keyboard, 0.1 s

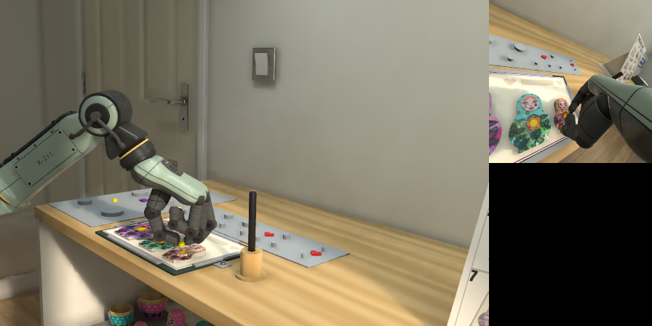R -101 312 896, 0 100 0, 100 0 -6, 0, tips 22 43 129, 24 68 131, 8 53 80, -13 50 71. Camera 1140, 0 18 98, 100 -3 0

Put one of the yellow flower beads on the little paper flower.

> f2 ring 0 0 1
